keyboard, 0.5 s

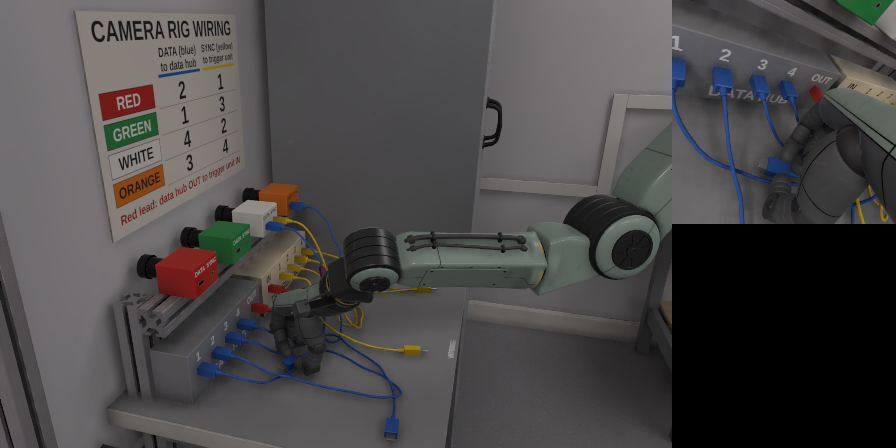R -70 513 717, -12 99 -2, -59 -6 81, 7, tips 23 34 128, 25 67 131, 8 52 89, -13 48 80. Camera 512, 0 36 93, 100 0 0

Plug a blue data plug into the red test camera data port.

> x7 thumb 1 13 -4 index 2 -11 -6 middle 0 0 -7 ring 0 0 -7
